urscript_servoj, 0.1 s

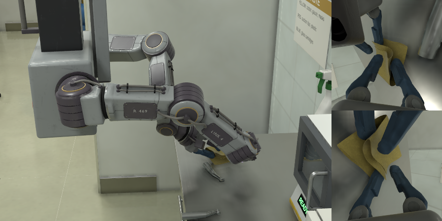R joints 96 9 15 60 -47 -31 -158, 487 -31 27, 3 82 -57, 2 57 82, 12. L joints 101 -22 55 90 77 36 -61, 423 -26 34, 79 6 -61, -61 2 -79, 14. Torso joints 533. Base. Camera 121 -1342 773, 11 91 -41, 99 -12 -1
servoj([1.6701, 0.1573, 0.2674, 1.0488, -0.8239, -0.5354, -2.7510]) # right
rq_move(214) # right
servoj([1.7612, -0.3776, 0.9668, 1.5645, 1.3471, 0.6324, -1.0670]) # left
rq_move(204) # left
set_torso([0.533])
set_base([0.000, 0.000, 0.0000])

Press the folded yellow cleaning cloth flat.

servoj([1.7512, 0.1870, 0.2119, 1.1145, -0.8328, -0.5670, -2.7512]) # right
servoj([1.8895, -0.2561, 1.0707, 1.7950, 1.3128, 0.5158, -1.0604]) # left
rq_move(183) # left
set_torso([0.532])
set_base([0.000, 0.000, -0.0001])
